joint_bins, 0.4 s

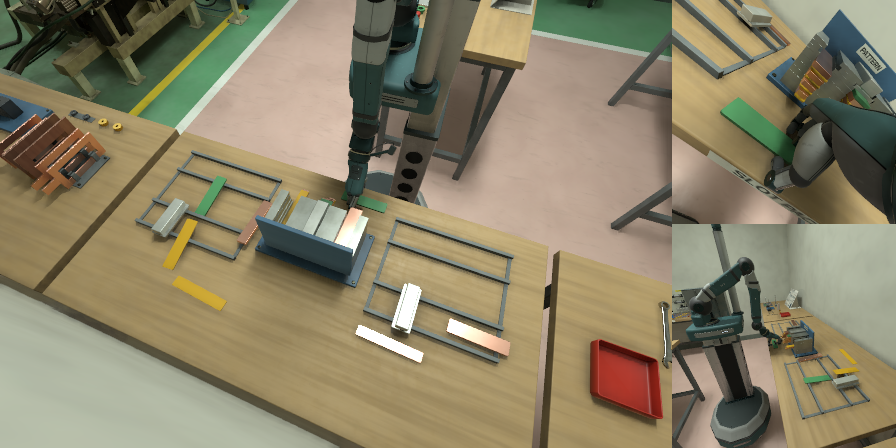R joints -91 51 134 -42 6, 34 408 -4, -6 0 -100, 6 100 0, 27, tips 16 18 106, 16 77 107, 6 44 74. Torso joints 744. Base. Camera -86 968 842, 16 -47 -87, -95 -31 -1

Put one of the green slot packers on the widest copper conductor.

128 128 128 128 128 53 129 132 128 129 124 128 128 128 128 128 128 128 128
